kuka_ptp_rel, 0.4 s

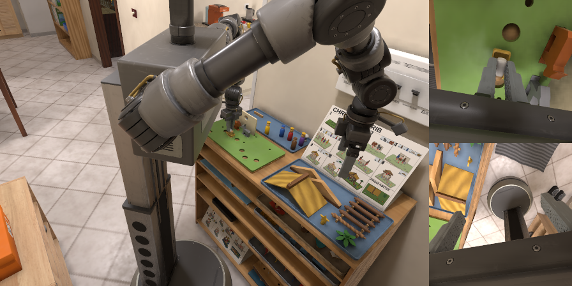R joints 133 -1 -136 98 -38 37 -165, 517 -59 410, 0 0 -100, -11 -99 0, 110. L joints 50 94 -124 121 -18 -27 57, 119 523 65, 0 0 -100, 63 77 -1, 13. Torso joints 932. Base. Camera 295 -686 862, -17 79 -59, 97 24 4

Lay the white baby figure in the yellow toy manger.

R: PTP_REL {A1 -0.02, A2 -0.05, A3 0.00, A4 -0.06, A5 -0.01, A6 0.03, A7 0.00}
L: PTP_REL {A1 -0.96, A2 -1.95, A3 -0.89, A4 -1.13, A5 2.07, A6 -0.41, A7 0.20}
L: GRIP(11.3)
